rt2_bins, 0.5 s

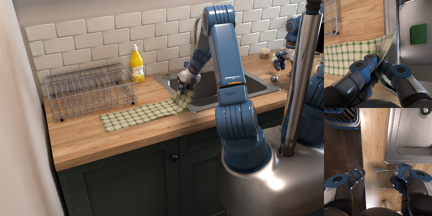R 418 -401 1047, 9 0 -100, 100 0 9, 50, tips 0 -37 116, 15 36 117, -15 36 117. L 554 97 998, 38 28 -88, 0 -95 -31, 0, tips 0 11 116, 16 -7 119, -16 -6 119. Camera -603 672 1604, 81 -33 -48, -39 -92 -5

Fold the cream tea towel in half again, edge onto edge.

0 128 128 128 128 128 128 144 128 128 128 128 128 128 128 128 128 128 163 158 56 128 128 254 128 127 127 127 129 127 128 130 127
